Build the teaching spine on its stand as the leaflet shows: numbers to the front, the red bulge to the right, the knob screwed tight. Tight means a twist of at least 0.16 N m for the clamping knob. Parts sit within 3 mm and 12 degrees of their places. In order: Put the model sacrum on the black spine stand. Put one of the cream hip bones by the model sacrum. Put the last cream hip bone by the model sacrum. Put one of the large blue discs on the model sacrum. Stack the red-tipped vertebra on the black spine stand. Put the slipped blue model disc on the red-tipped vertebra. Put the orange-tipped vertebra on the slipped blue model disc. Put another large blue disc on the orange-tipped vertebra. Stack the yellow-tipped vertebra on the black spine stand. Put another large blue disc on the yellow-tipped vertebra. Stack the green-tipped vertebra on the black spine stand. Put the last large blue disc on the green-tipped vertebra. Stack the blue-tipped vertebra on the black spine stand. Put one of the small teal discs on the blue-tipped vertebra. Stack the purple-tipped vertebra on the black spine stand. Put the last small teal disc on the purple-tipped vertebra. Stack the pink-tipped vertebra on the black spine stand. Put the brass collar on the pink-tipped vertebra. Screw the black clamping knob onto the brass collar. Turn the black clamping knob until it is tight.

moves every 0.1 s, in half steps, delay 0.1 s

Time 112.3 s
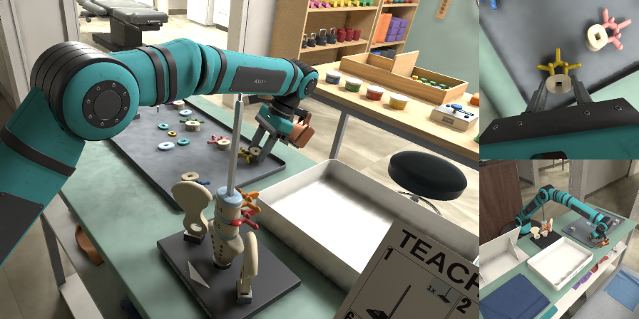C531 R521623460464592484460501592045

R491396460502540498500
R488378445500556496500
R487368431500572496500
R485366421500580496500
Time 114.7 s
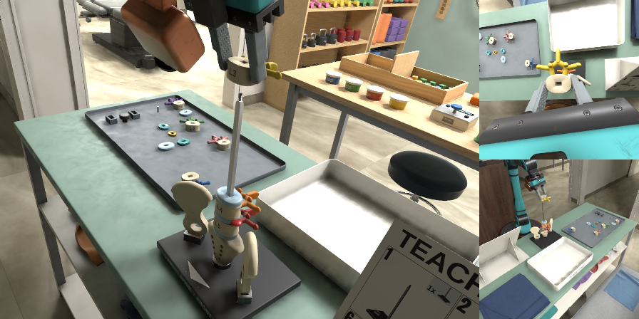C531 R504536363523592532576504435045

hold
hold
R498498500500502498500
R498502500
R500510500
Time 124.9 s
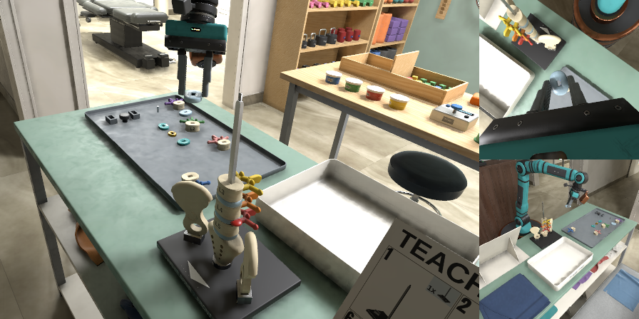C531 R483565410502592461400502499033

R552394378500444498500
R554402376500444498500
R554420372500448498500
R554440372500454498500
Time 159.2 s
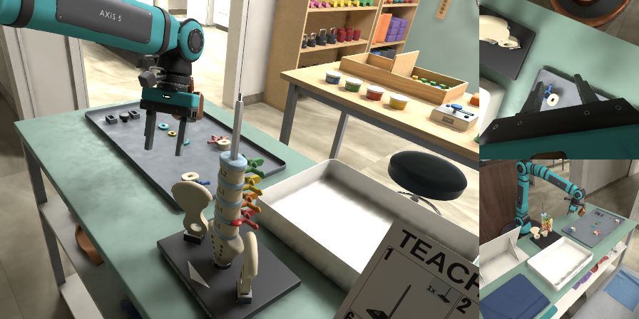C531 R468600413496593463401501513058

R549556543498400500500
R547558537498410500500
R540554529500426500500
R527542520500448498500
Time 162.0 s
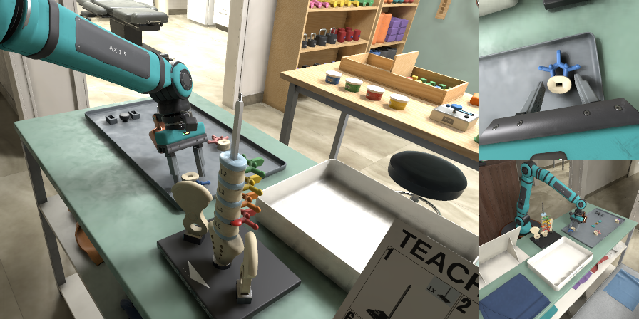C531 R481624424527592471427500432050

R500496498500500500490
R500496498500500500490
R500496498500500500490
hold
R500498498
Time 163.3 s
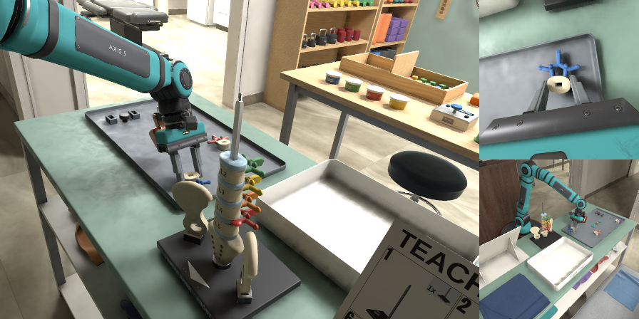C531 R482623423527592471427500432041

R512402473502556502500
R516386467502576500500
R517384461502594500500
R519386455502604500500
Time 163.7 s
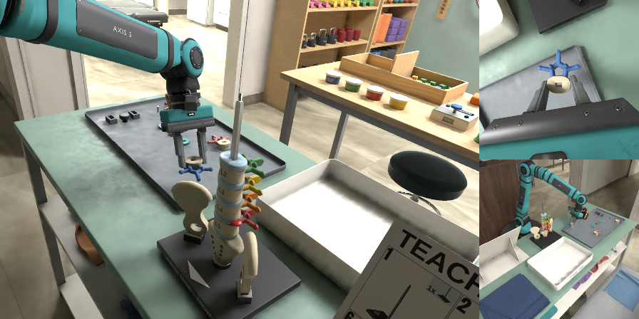C531 R483609420517593467411500455041

R519392453502610502500
R519398453502610502500
R519402455500610500500
R519406455500610500500
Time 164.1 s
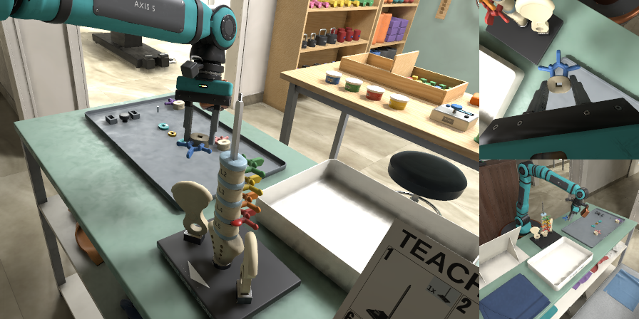C531 R487590413494593465401500516041

R519410455500610500500
R519412455502610500500
R517416457500610500500
R517418459500610500500
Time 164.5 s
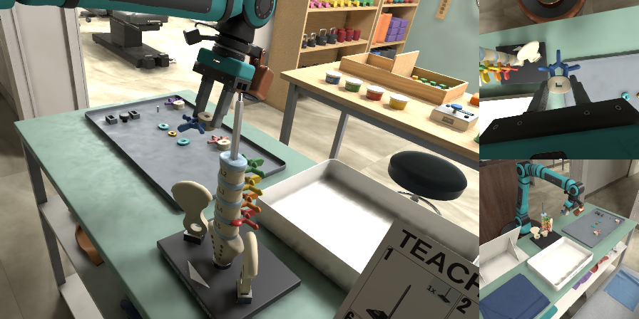C531 R490574405474594476432500574041

R517420459500608500500
R517422457500608498500
R517426457500608500500
R517430457500610500500
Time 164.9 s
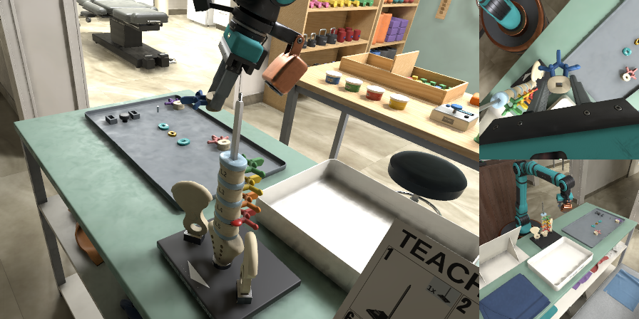C531 R493561398465594497491500600041

R517432457500610500500
R517436455500610500500
R517440453500610500500
R517444453500610500500
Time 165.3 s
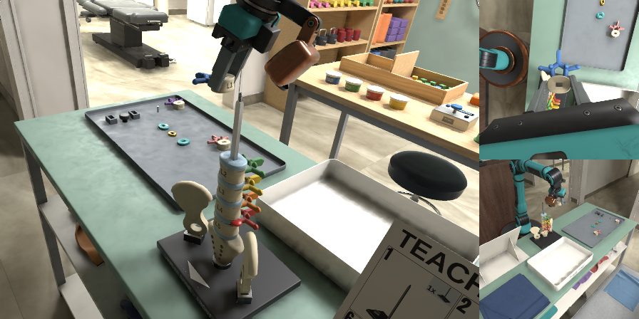C531 R497549391470594519554500584041

R517448451500610500500
R515452449502608500500
R512458445502608500500
R512464441502610500500
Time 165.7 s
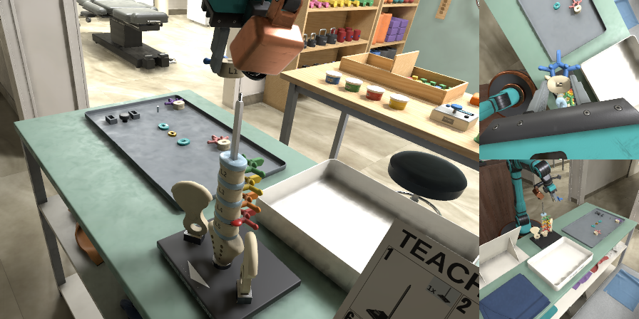C531 R500540383487593533594501534041

R512472437502610498500
R510482431504606498500
R510492431504592498500
R508500433504576498500
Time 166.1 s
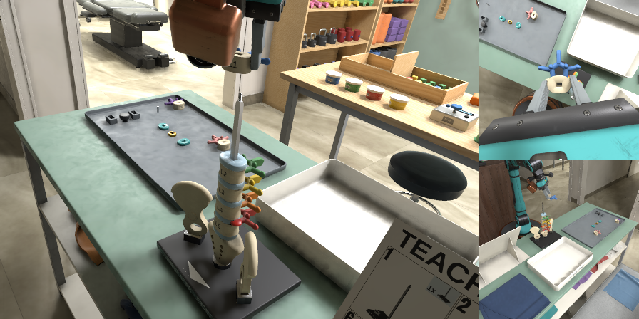C531 R502536372511593536595500470041

R507506449502554498500
R504506462500534498500
R501504478
hold
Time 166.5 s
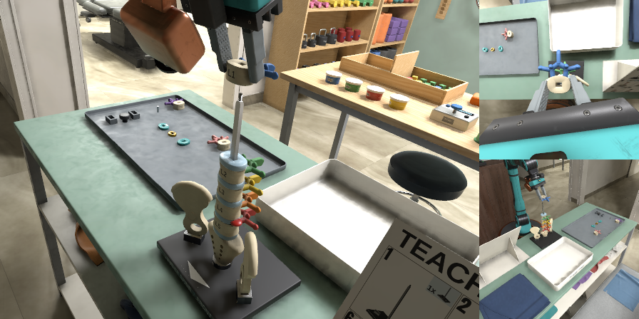C531 R504537363524592531578501437041

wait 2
R498498500
hold
R498498500500502500500
R496498502
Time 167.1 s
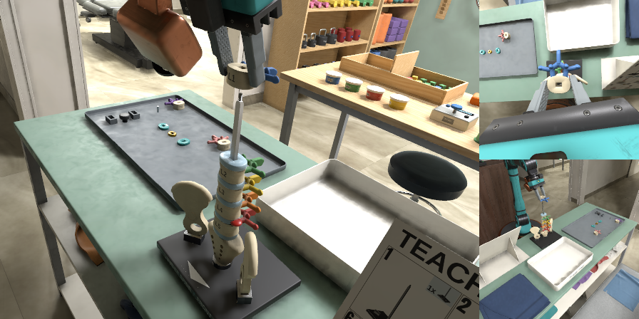C531 R504537362525592530576500435041

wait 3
R498498498
hold
hold
R500500500
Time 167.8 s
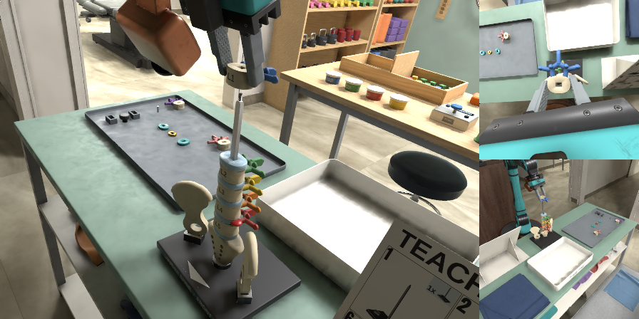C531 R504537362525592529575500434041

R500504500500498500500
R500512500
R500520500
R498528500
R498536500
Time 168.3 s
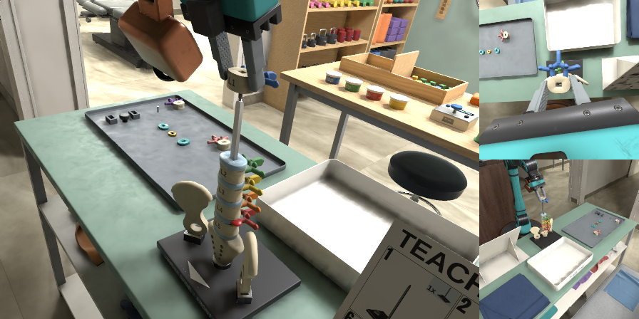C531 R504539362525592530576500435041

R498546498
R498562498
R496584500
R496594500
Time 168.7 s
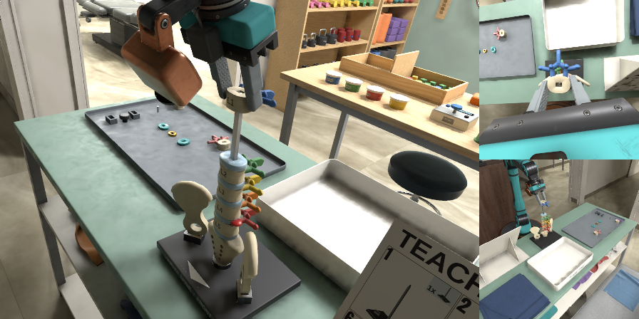C531 R504547362525592530576500435041

R496590500
R496572500
R496546500
R496524500
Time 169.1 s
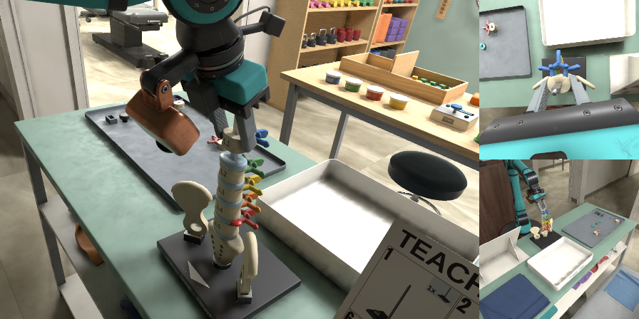C531 R504562362525592530576500435041

hold
hold
hold
R496498500500500500516
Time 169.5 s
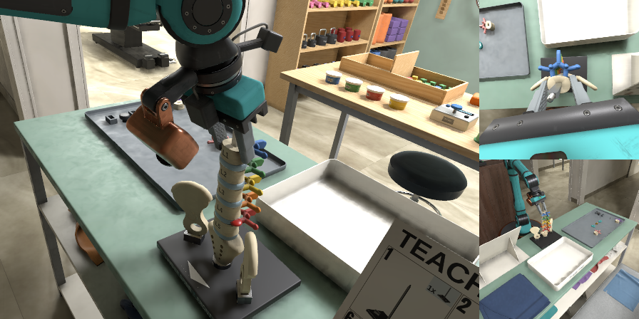C531 R504566362525592530576500435041

hold
hold
hold
R498494496
R496488494
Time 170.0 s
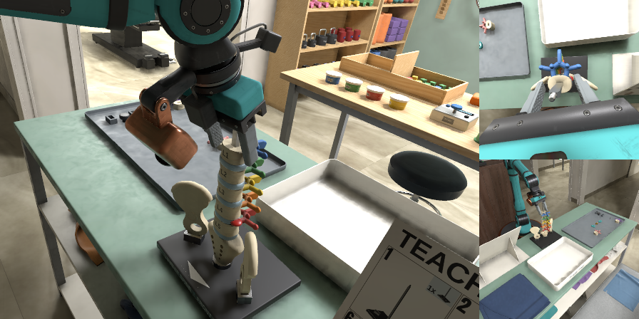C531 R504566362525592530576500435057

R489476485
R480462477500498500500
R462454476500494500500
R443452486500486500500
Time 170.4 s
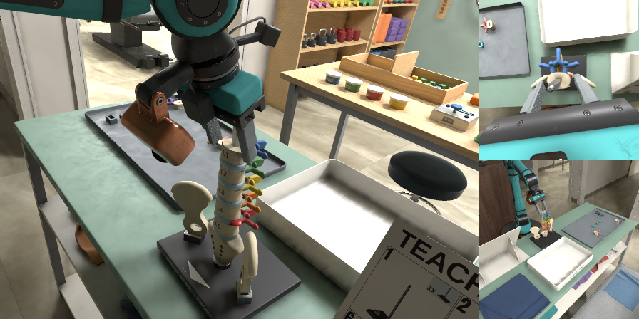C531 R503563360525592530576500435057

R425468513500476500500
R413490548500464500500
R413516586498454500500
R421538617500446502500
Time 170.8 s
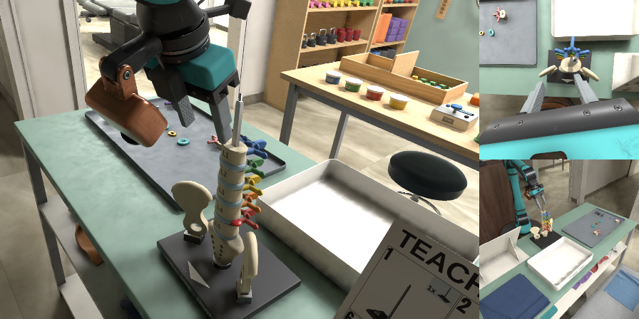C531 R491557361522592533583500445057

R435552637500442502500
R445562644500440502500
R455566647500440500500
R462568649502440500500
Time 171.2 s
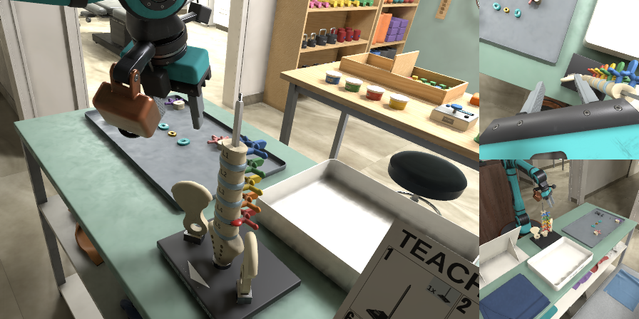C531 R480565383510593537597500474057

R468568650502442502500
R472570650502442502500
R476572650502442502500
R480572648502442500500
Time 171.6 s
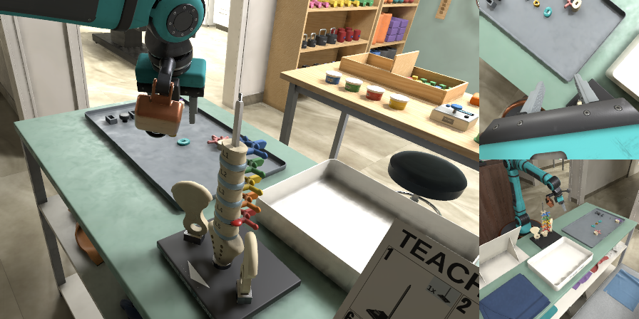C531 R475575405498593538600500505057

R484574647502442500500
R486574647502442500500
R487576645502442502497
R489578645502444502500
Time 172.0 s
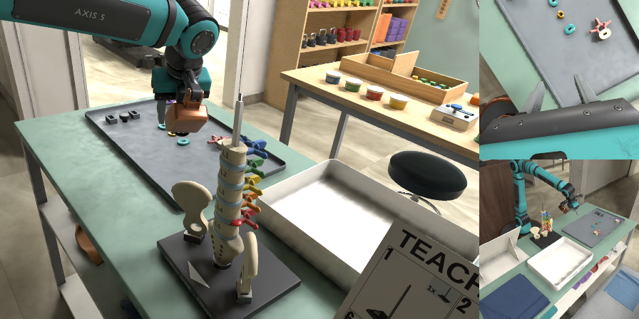C531 R471589433484593534591500542057

R493582639502446502500
R493586635502448500500
R494586619502452500500
R494580599502460500500
